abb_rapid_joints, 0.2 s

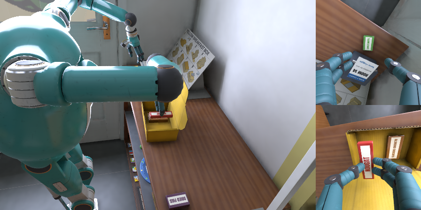R joints 97 36 -91 103 81 -73 4, 428 -21 897, 16 -2 -99, 8 100 0, 15, tips 0 -16 144, 12 17 146, -12 14 145. L joints 35 96 -43 106 84 -66 -37, 394 497 894, 16 8 -98, -47 88 0, 69, tips 0 44 145, 12 -42 146, -12 -42 146. Torso joints 487. Base. Camera 188 -774 1533, 23 76 -61, 97 -22 8
T_ROB_R: MoveAbsJ [96.8,35.9,-91.1,103.1,81.3,-72.6,4.1], vmax, fine, tool0;
T_ROB_R: g_MoveTo 15.0;
T_ROB_R: Set_thumb [0.0,-16.3,143.9];
T_ROB_R: Set_index [11.5,17.1,145.6];
T_ROB_R: Set_middle [-11.5,14.5,144.8];
T_ROB_L: MoveAbsJ [35.0,96.0,-43.2,105.8,84.3,-65.6,-37.3], vmax, fine, tool0;
T_ROB_L: g_MoveTo 68.8;
T_ROB_L: Set_thumb [0.0,43.8,145.4];
T_ROB_L: Set_index [11.5,-42.0,146.4];
T_ROB_L: Set_middle [-11.5,-42.1,146.4];
Set_torso [486.7];
Set_base [0.0,0.0,0.0];

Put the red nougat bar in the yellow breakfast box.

T_ROB_R: MoveAbsJ [98.2,27.3,-90.9,94.3,82.6,-72.7,3.8], vmax, fine, tool0;
T_ROB_R: g_MoveTo 0.2;
T_ROB_R: Set_thumb [0.0,-11.3,141.9];
T_ROB_R: Set_index [11.5,11.4,143.8];
T_ROB_R: Set_middle [-11.5,12.5,143.8];
T_ROB_L: MoveAbsJ [34.9,96.1,-43.2,105.9,84.4,-65.5,-37.4], vmax, fine, tool0;
T_ROB_L: Set_thumb [0.0,43.5,145.4];
T_ROB_L: Set_index [11.5,-42.9,146.4];
T_ROB_L: Set_middle [-11.5,-42.4,146.5];
Set_base [0.1,0.0,0.0];
